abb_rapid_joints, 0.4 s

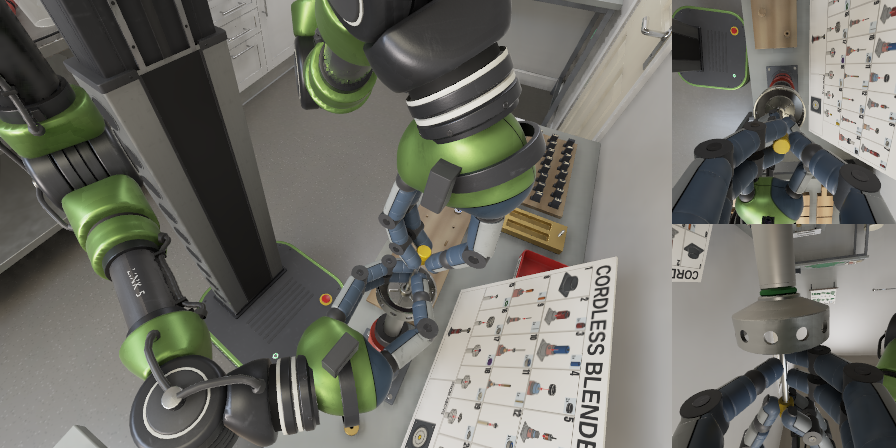R joints 15 -8 101 -91 64 3, 476 -83 1117, 2 100 0, -100 2 0, 0, tips 0 -9 144, 12 9 145, -12 8 146. L joints -42 21 113 -27 -101 -150, 480 -77 1167, 0 0 -100, 100 2 0, 0, tips 0 11 148, 12 -6 147, -12 -6 146. Torso joints 772. Base. Camera 521 -265 1434, -38 47 -79, 78 63 0
T_ROB_R: MoveAbsJ [14.6,-8.0,101.0,-91.5,63.5,3.1], vmax, fine, tool0;
T_ROB_R: g_MoveTo 0.0;
T_ROB_R: Set_thumb [0.0,-8.8,143.8];
T_ROB_R: Set_index [11.5,8.7,145.3];
T_ROB_R: Set_middle [-11.5,7.8,145.6];
T_ROB_L: MoveAbsJ [-42.4,21.1,113.3,-26.9,-101.5,-149.8], vmax, fine, tool0;
T_ROB_L: g_MoveTo 0.0;
T_ROB_L: Set_thumb [0.0,11.1,148.3];
T_ROB_L: Set_index [11.5,-6.0,147.4];
T_ROB_L: Set_middle [-11.5,-5.9,146.5];
Set_torso [772.2];
Set_base [0.0,0.0,0.0];

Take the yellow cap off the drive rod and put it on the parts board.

T_ROB_R: MoveAbsJ [14.7,-8.1,101.1,-91.4,63.5,3.1], vmax, fine, tool0;
T_ROB_R: g_MoveTo 0.3;
T_ROB_R: Set_thumb [0.0,7.6,135.6];
T_ROB_R: Set_index [11.5,-5.2,139.1];
T_ROB_R: Set_middle [-11.5,-5.9,138.9];
T_ROB_L: MoveAbsJ [-42.4,21.6,113.5,-26.9,-102.2,-150.2], vmax, fine, tool0;
T_ROB_L: Set_thumb [0.0,3.8,145.8];
T_ROB_L: Set_index [11.5,1.4,144.6];
T_ROB_L: Set_middle [-11.5,4.5,141.6];
Set_base [-0.2,0.0,0.0];
